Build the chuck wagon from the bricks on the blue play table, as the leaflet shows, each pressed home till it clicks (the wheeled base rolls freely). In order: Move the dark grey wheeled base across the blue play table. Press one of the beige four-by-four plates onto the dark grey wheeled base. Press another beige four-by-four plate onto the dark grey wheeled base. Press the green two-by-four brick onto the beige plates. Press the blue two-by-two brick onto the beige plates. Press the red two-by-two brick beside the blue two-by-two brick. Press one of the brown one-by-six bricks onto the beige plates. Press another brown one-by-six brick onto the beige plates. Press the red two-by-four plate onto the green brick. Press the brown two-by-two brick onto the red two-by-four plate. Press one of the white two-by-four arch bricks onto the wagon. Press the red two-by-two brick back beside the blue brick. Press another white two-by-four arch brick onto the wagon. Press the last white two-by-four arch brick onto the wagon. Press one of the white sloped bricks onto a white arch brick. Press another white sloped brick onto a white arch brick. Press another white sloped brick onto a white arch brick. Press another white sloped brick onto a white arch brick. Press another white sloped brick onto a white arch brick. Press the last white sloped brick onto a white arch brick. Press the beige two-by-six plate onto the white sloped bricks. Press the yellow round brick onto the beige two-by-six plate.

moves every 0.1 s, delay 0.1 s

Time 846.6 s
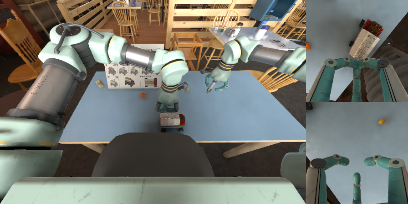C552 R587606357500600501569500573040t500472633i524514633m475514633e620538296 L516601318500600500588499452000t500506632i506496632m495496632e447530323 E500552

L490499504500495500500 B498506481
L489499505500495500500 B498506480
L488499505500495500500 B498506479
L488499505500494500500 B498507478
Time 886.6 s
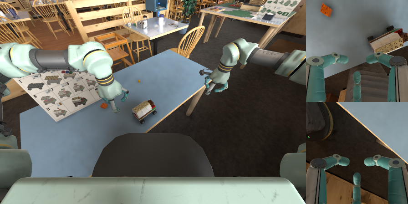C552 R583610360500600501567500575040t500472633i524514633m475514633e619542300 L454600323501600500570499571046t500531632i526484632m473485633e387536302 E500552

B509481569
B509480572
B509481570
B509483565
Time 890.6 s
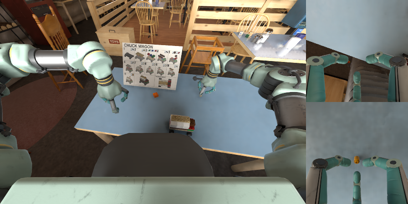C552 R588635378499600500563500578031t500476633i520512633m480512633e605558311 L456601323501600500571499571046t500531632i526484632m473485633e389537303 E500552

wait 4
R498498499
hold
hold
hold
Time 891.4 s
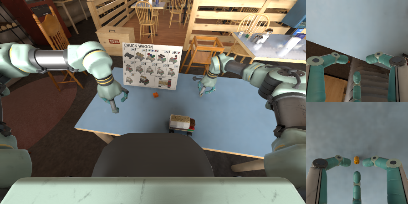C552 R588636378499600500563500578031t500476633i520512633m479512633e605558311 L456601323501600500571499571046t500531632i526484632m473485633e389537303 E500552

hold
R500502498
R500507498
R500512498500500499500
R500514498
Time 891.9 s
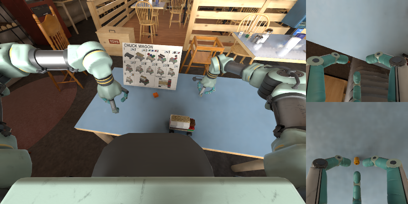C552 R588637378499600500563500578031t500476633i520512633m479512633e605558311 L456601323501600500571499571046t500531632i526484632m473485633e389537303 E500552

R499513498
R499511498
hold
hold
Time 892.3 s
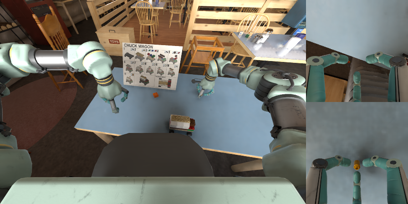C552 R588641378500600500563500578031t500476633i520512633m479512633e604561312 L456601323501600500571499571046t500531632i526484632m473485633e389537303 E500552

R500500499
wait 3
Rt500506500i496498500m504498500
R499498499
Rt500506500i496498500m504497500
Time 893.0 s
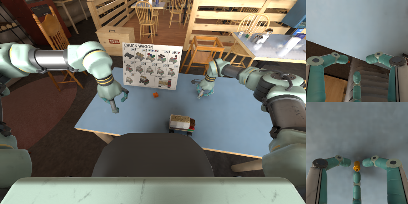C552 R588642378500600500563500578030t500477633i520511633m480511633e604562312 L456601323501600500571499571046t500531632i526484632m473485633e389537303 E500552

R499497499t500504500i496497500m504497500
Rt500503500i496497500m504497500
Rt500503500i496497500m505498500
Rt500504500i495498500m505498500
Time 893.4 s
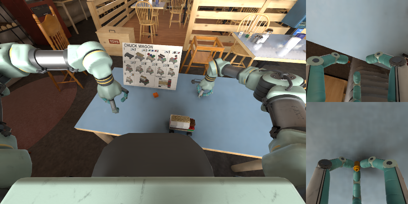C552 R588642378500600500563500578017t500484633i515508633m485508633e603561312 L456601323501600500571499571046t500531632i526484632m473485633e389537303 E500552

Rt500504500i495498500m505498500
Rt500500499i498499498m502499498
R500499499t500502497i495497496m505497496
Rt500504496i493496494m507496494
Ri494497495m506497495
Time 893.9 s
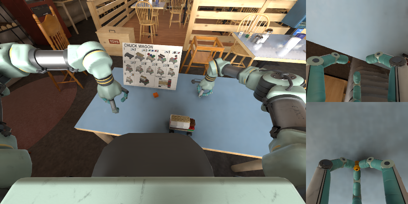C552 R588642378500600500563500578012t500485633i512506633m488507633e603561312 L456601323501600500571499571046t500531632i526484632m473485633e389537303 E500552

Ri494497496m506497496
hold
hold
R499496499t500506496i492496494m508495494
R499493498i490495493m510495493
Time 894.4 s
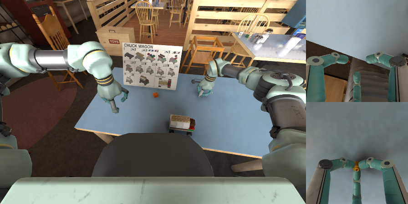C552 R588642378500600500563500578011t500486632i512506632m488506632e603561312 L456601323501600500571499571046t500531632i526484632m473485633e389537303 E500552

R499490498
R500489498
R500489498
R500489499
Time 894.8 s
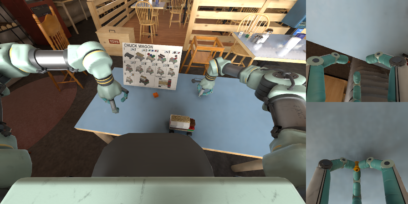C552 R588640378500600500563500578011t500486631i512506632m489506632e604560312 L456601323501600500571499571046t500531632i526484632m473485633e389537303 E500552

hold
hold
hold
hold
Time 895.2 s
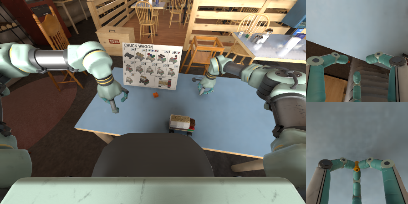C552 R588637378500600500563500578011t500486631i512506632m489506632e604559312 L456601323501600500571499571046t500531632i526484632m473485633e389537303 E500552

R499492499
R499484498
R499473497
R497465495
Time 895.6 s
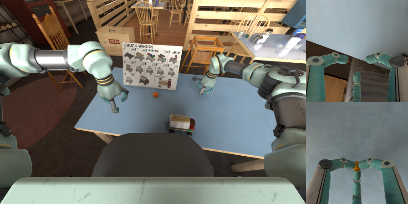C552 R588635378500600500563500578011t500486631i512506632m489506632e604558311 L456601323501600500571499571046t500531632i526484632m473485633e389537303 E500552

R492460487501499500500
R486460477
R481465468500499500500
R477470463e518485484
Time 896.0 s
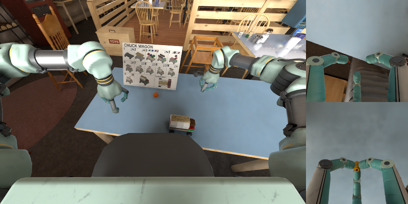C552 R585624374500600501562499578011t500486631i512506632m489506632e609551309 L456601323501600500571499571046t500531632i526484632m473485633e389537303 E500552

R476475460
R474478459
R474478459
R474479458500499500500
